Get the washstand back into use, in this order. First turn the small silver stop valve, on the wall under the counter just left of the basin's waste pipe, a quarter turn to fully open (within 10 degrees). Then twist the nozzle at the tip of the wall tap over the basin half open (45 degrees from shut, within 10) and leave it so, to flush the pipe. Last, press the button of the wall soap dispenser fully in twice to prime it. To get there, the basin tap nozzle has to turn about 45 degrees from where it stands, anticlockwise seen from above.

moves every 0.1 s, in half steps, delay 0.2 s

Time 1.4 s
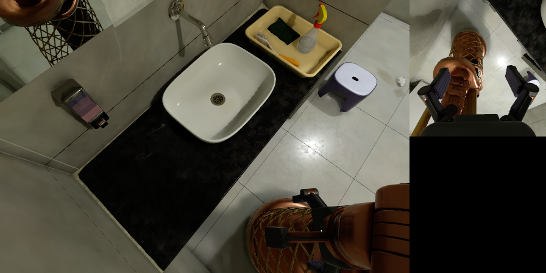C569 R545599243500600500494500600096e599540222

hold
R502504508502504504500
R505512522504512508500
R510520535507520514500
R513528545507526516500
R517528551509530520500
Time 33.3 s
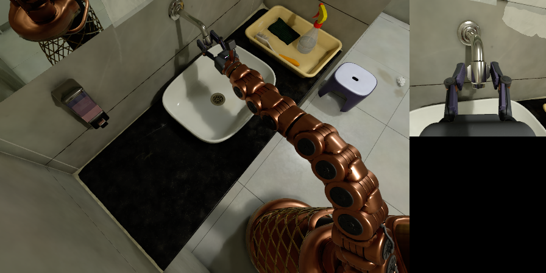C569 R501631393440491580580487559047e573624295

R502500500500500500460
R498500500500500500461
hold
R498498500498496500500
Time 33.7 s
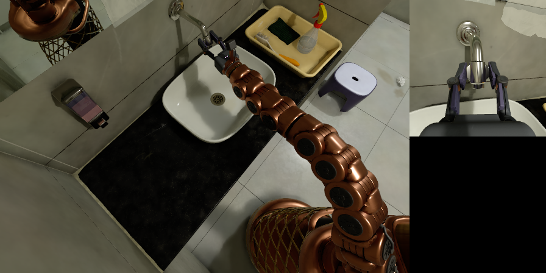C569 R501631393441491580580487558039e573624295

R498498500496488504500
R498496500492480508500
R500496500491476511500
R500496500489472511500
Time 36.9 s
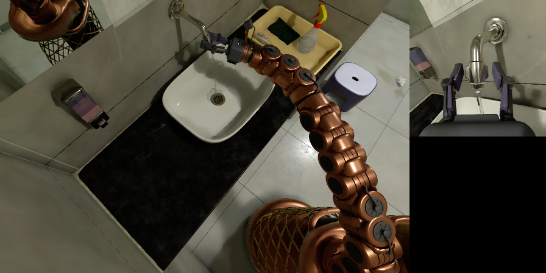C569 R501631393405487529525526593053e590641322

R529504490
R551506481500502500503
R562508470502504496500
R562508460506504492500
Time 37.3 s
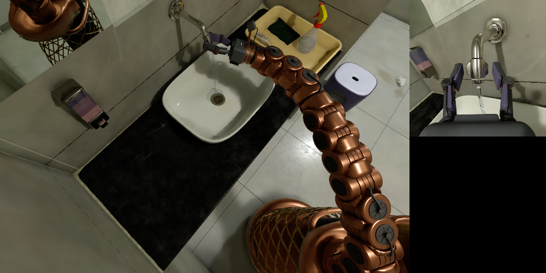C569 R504632391405486529525526593054e591639321

R547508455509508485500
R519508449513514477500
R493504442514518473496e471428414
R481502441516520471500
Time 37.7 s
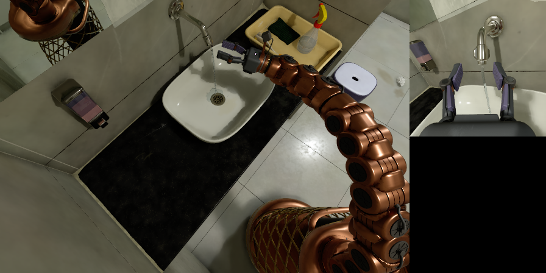C569 R515634383407490535532520593056e599625312

R474514435516522467491
R461506422518522469500
R449504421514516473492
R437510416509512477500
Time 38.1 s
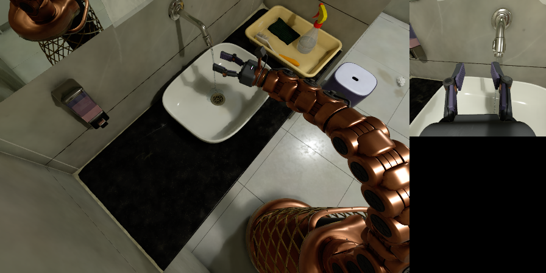C569 R511634370412502547547502588047e592612293

R429508416503506486489
R421514418497500490500
R417506421496496496488e442502435
R417506421494494500500
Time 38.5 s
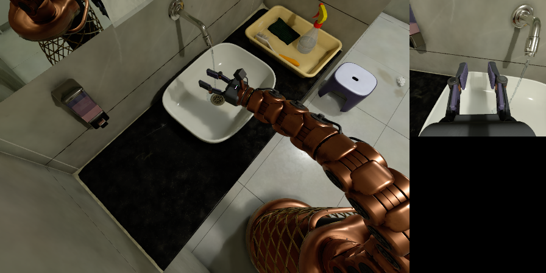C569 R499637353416510554553490584034e579605273

R417510423494494500489
R417510425494494502500
R416510427494494502489
R414512429494494502500
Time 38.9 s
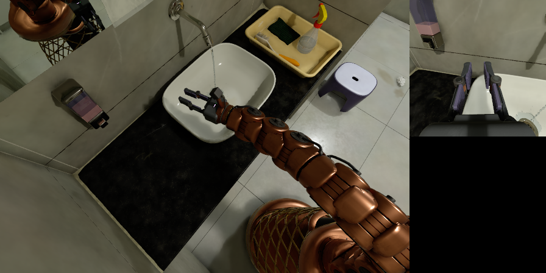C569 R481638337414512550550494587019e568606261

R412516433496494504493
R412518437496496504500
R409522445498496506500
R405524453500498508500
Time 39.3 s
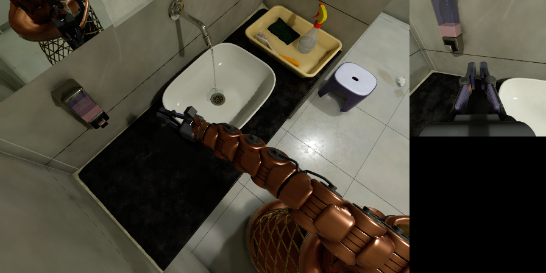C569 R463641323412512546546498589006e558610253

R406528463503502510494
R410526467505502510500
R415532477504502508500
R421522491504500508500
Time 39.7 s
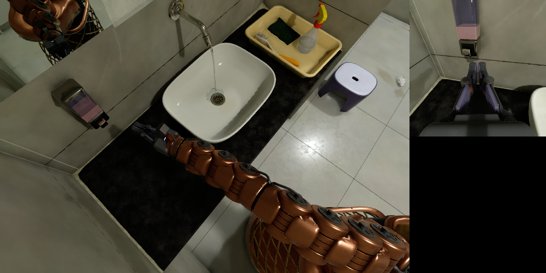C569 R443646313411507546546500589000e545620249

R428518502502500506500
R447510513
R469504516
R489504515
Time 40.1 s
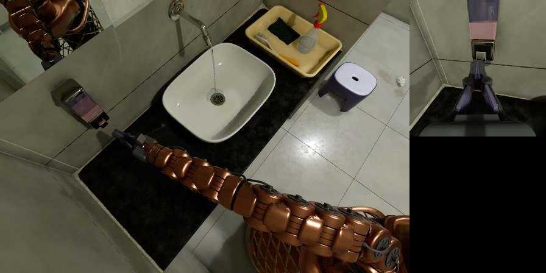C569 R427649311411502546546500589000e535631254

hold
hold
R500500502
hold
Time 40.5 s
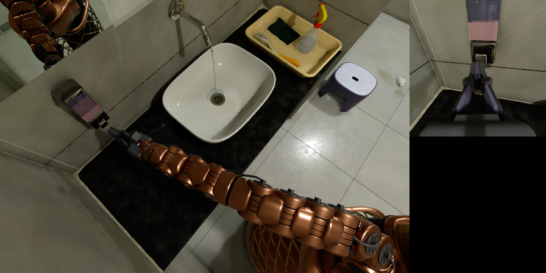C569 R424650313411502547547500589000e532634258

R492500506
R479498515
R471500522
R473502524
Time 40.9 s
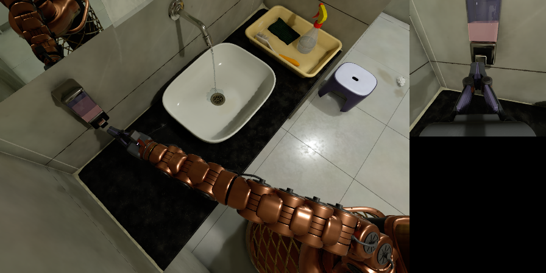C569 R423650314411502547547500589000e532634258

R479500519
R483500515
R489504513
R491504511
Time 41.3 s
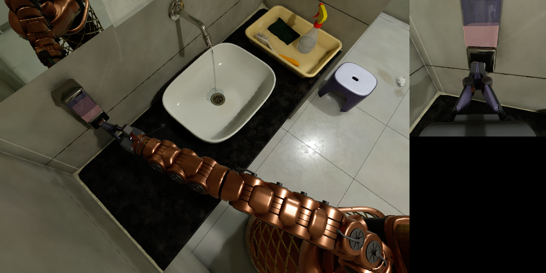C569 R418650318411502546546500589000e527638263

R491504511
R491504511
R490504509
R490504509
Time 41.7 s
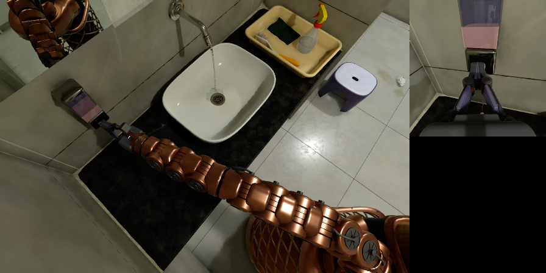C569 R416650320411501546546500589000e526640265

R491504511
R489504513500500500500
hold
hold
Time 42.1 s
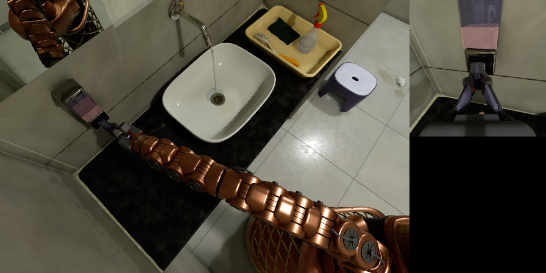C569 R416650320412501547547500588000e525641265

hold
hold
hold
R498504502
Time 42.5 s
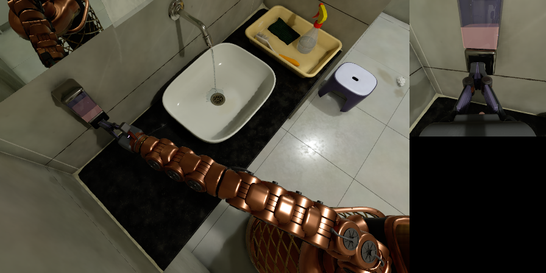C569 R416650320412501547547500588000e525641265

R510504493
R515502487
R515504489
R508504494
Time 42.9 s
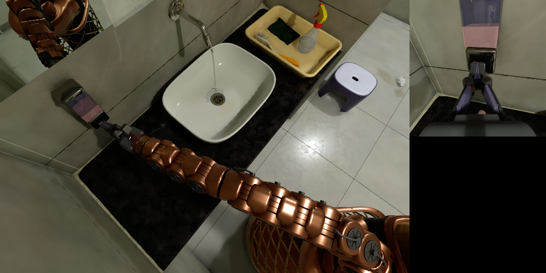C569 R418650318412501547547500588000e527640264

hold
R492498504
R489498511
R487502513
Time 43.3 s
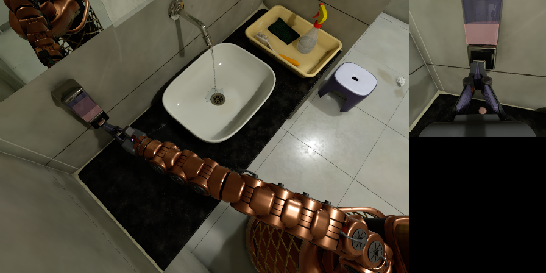C569 R419650317412501547547500588000e528638262

R489504513
R491504511
R491504511
hold
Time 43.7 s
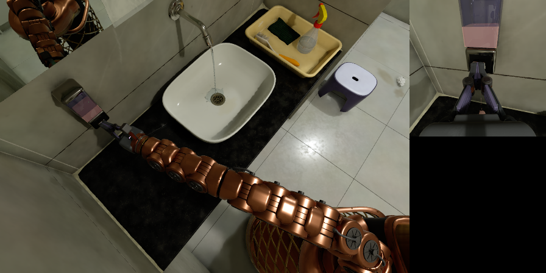C569 R417650319411501546546500589000e526640264

R490502509
R491502511
hold
R491502511
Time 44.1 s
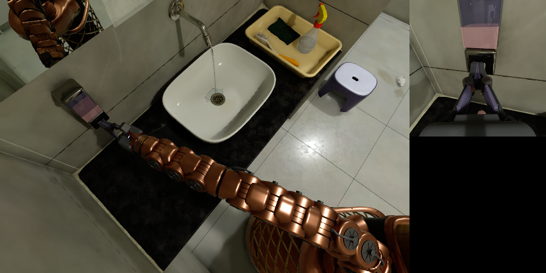C569 R416650320412501547547500588000e526641265

hold
hold
hold
hold
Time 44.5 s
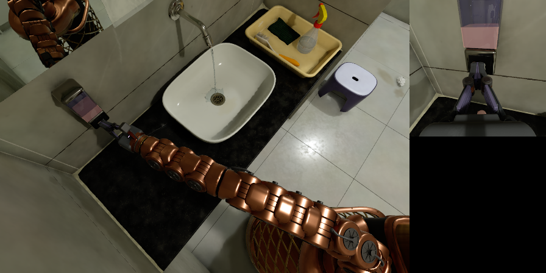C569 R416650320412501547547500588000e525641265

R492502506
R506502496
R523500479500500500514
R544498461498500500513
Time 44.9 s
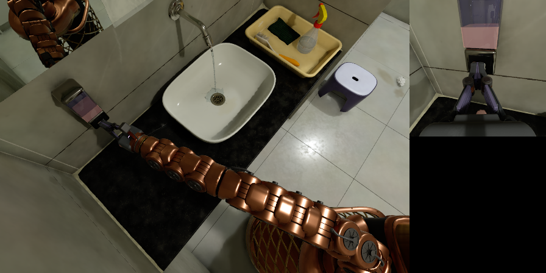C569 R416650320412501547547500588000e525641265

R557496449498500500540
R565490444500500500540
R565490444500500498540
R561488448500500498540
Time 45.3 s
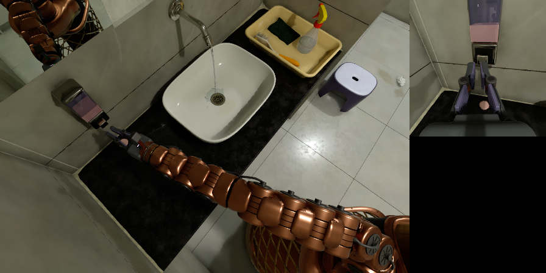C569 R426649311412500547547501588013e532633257

R555488455500502498540
R544490465500502498540
R533492474500502500540
R519496485500502500540
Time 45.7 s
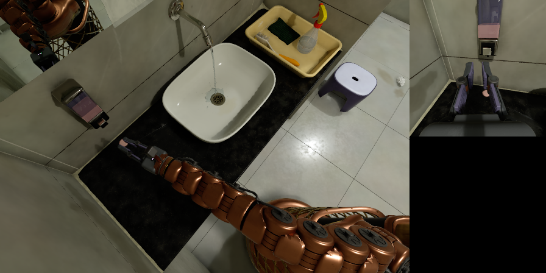C569 R438647300411501546546500589018e539626240

R508500496500500500540
R502498500500500500533
hold
hold
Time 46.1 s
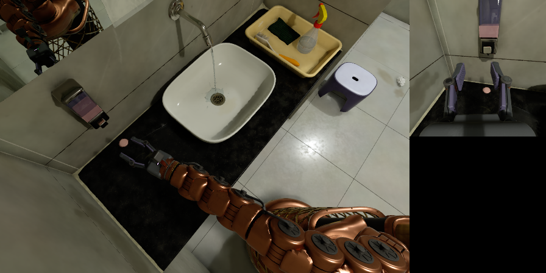C569 R441646298411501546546500589052e541624234

hold
R500500500
hold
hold
